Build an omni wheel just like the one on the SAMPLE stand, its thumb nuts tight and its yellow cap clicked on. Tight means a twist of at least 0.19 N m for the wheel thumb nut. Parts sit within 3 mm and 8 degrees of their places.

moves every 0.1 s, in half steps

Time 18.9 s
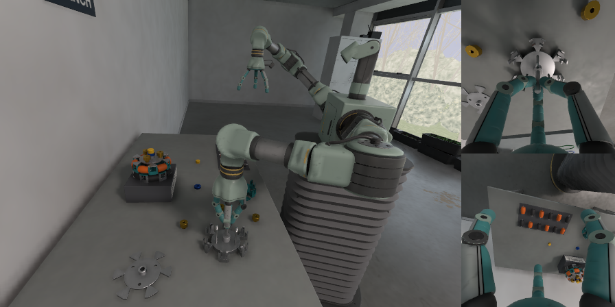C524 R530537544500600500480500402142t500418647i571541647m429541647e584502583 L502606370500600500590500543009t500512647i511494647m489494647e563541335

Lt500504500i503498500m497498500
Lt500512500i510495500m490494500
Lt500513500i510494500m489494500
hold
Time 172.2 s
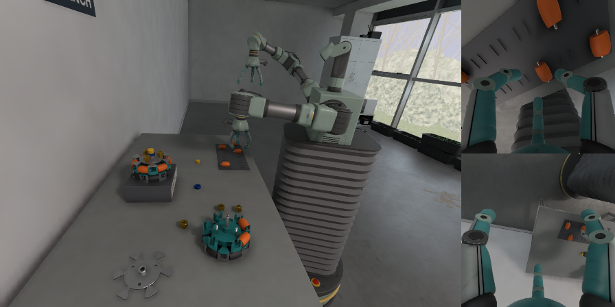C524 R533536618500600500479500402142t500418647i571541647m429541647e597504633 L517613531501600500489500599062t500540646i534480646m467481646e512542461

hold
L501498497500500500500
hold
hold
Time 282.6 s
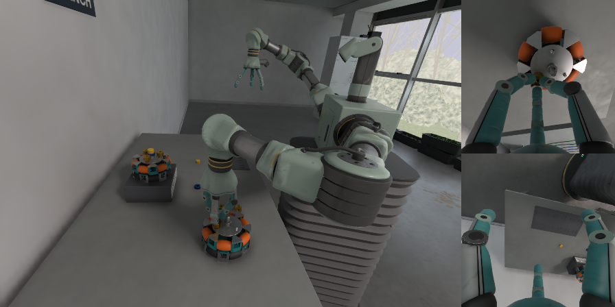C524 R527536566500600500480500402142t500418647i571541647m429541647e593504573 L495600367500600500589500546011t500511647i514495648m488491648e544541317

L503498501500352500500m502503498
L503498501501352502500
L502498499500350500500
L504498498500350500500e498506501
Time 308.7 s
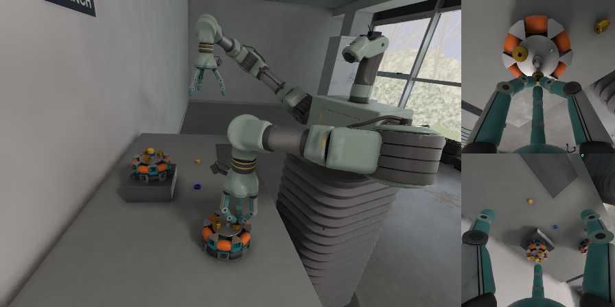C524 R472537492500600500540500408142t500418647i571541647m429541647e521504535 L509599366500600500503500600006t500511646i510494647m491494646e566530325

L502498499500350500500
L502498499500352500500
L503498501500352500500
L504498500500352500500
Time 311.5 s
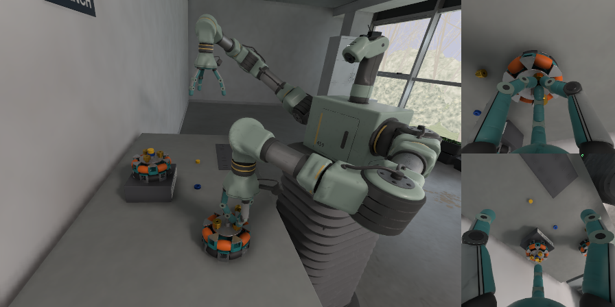C524 R472537491500600500540500408142t500418647i571541647m429541647e521504535 L509601366500600500517501401006t500512647i509495646m490496646e565550324

L504506498500652500500
L502506499500652500500m500496501
L502506499500652500500i501499501
L502506499500652500500t500498499
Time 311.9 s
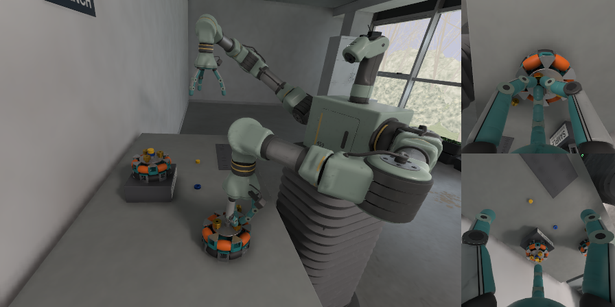C524 R472537491500600500540500408142t500418647i571541647m429541647e521504535 L509601366500600500434500425006t500512647i509494646m491495646e565544324

L502506499501652502500
L504506498501652502500m499497502
L504506498501652502500
L504506498500652500500i501501501e501486502
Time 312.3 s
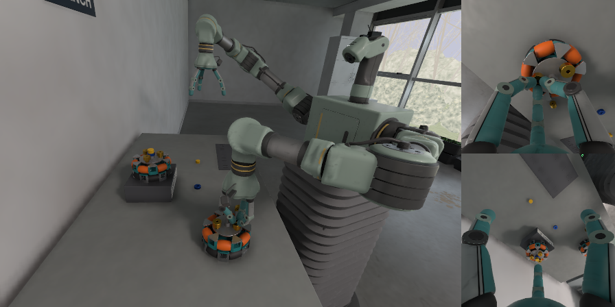C524 R472537492500600500540500408142t500418647i571541647m429541647e521504535 L509601366500600500400500503006t500511647i509493646m492494647e566539324

L504506498500652500500i502501501
L504506498500652500500m498498501
L504508498501652502500
L504508498501652502500t500501500m497498501
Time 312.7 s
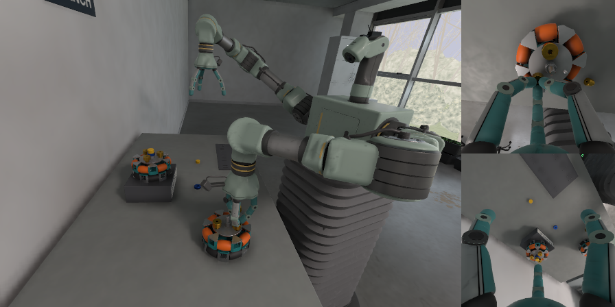C524 R472537492500600500540500408142t500418647i571541647m429541647e521504535 L509601366500600500431500572005t500510646i509493646m491494646e566535325

L502506499500652500500i502502501
L502506499500652500500
L503506501500652500500
L504506500500652500500
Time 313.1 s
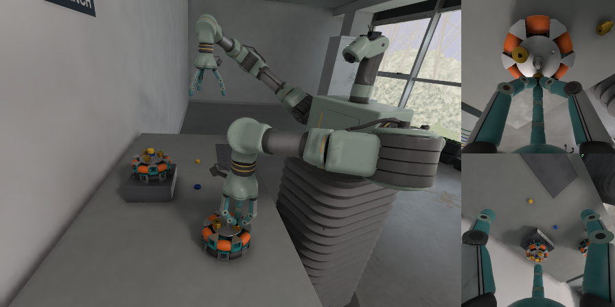C524 R472537491500600500540500408142t500418647i571541647m429541647e521504535 L509601366500600500523500597006t500511646i508494646m491494646e566531325

L504506500500654500500
L504506500500654500500t500500501i503502502
L504506500500644500500i504502502m497498502
L504506500500602500500
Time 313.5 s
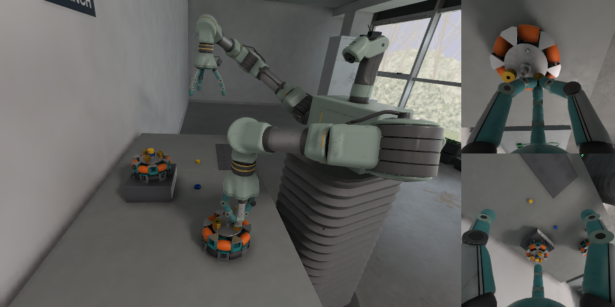C524 R472537492500600500540500408142t500418647i571541647m429541647e521504535 L509601366499600500589501546006t500511647i508494647m490494647e566528326

L504508498502556499500
L504508498i505502501
Lm498499501
L504508498499502498500t500501500
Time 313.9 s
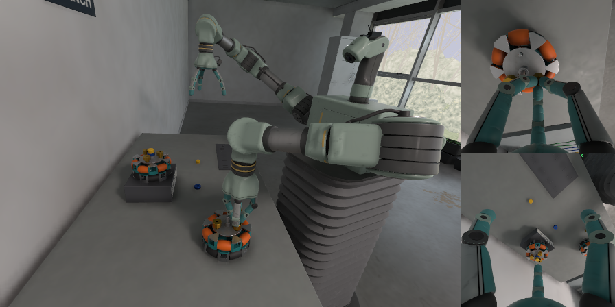C524 R472537492500600500540500408142t500418647i571541647m429541647e521504535 L509601366499600501595500532006t500511647i510496647m490494647e566528326

Li504500501
hold
L505506497
L505496497i503499501
L505488497500492500500i503498501
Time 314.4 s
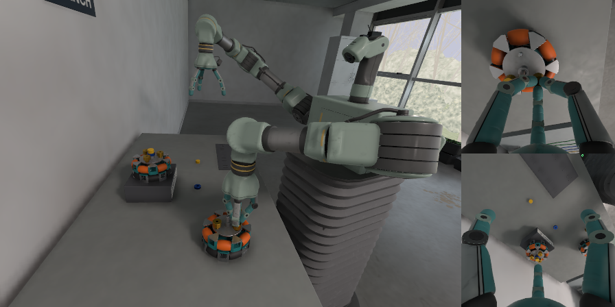C524 R472537491500600500540500408142t500418647i571541647m429541647e521504535 L509601366500600500595500532007t500511647i511496647m490494647e566527327

L505486497500452500500
L504488500500404500500i499499500m500501500
L504494500500368500500i498500499m502501499
L503498501501354502500i497500499
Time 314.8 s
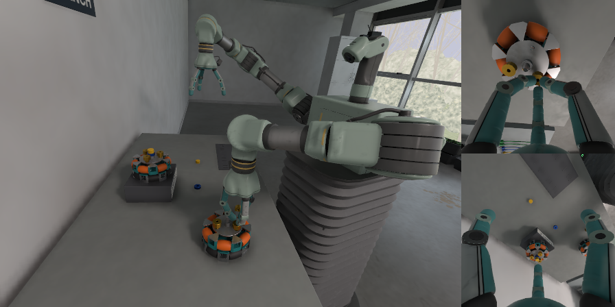C524 R472537491500600500540500408142t500418647i571541647m429541647e521504535 L509599366500600500564500577008t500512647i511495647m489494647e566527326

L504498498500352500500
L504498498500352500500e497528495
L502498499500352500500
L502498499500350500500
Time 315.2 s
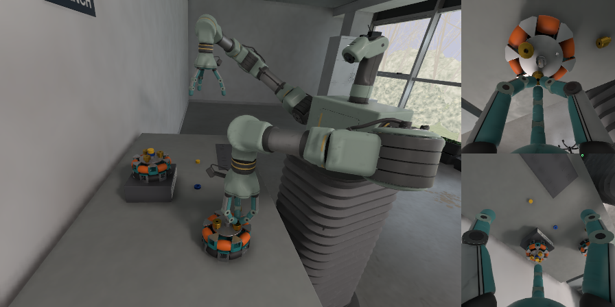C524 R472537491500600500540500408142t500418647i571541647m429541647e521504535 L509600366500600500481500598007t500512647i510494646m490494647e566531325

L502496499500350500500
L504498498500350500500
L504498500501352502500
L504498498500352500500
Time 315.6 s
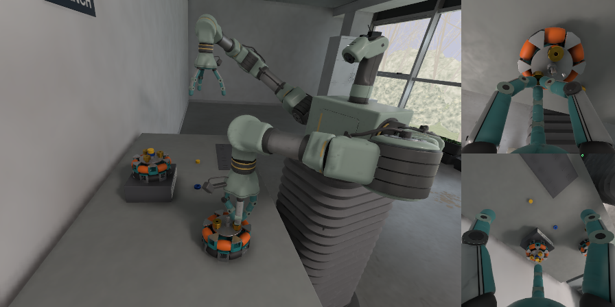C524 R472537491500600500540500408142t500418647i571541647m429541647e521504535 L509599366500600500412500547007t500512647i510494646m490494647e566535324

L504498498500352500500
L502498499500350500500
L503498501500350500500
L503498501500350500500
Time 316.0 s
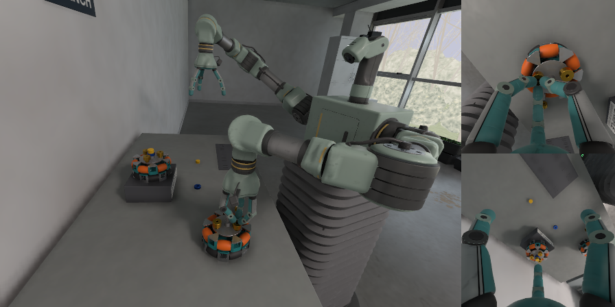C524 R472537491500600500540500408142t500418647i571541647m429541647e521504535 L509599366500600500408500462007t500512647i510494646m490494647e566539324

L504498500500350500500
L504498498500352500500
L504498498500352500500
L502498499502352499500e493540503
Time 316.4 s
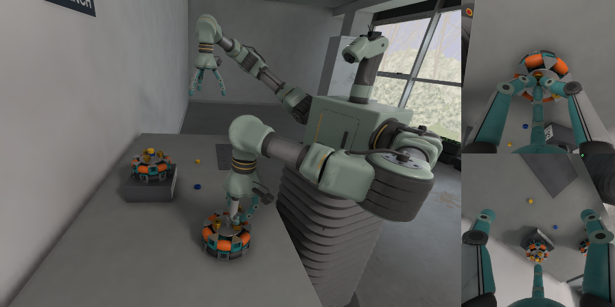C524 R472537491500600500540500408142t500418647i571541647m429541647e521504535 L509599366500600500471500404007t500512647i510494646m490494647e566543323

L502498499502350499500
L502498499500350500500
L504498498500350500500
L504498500500352500500
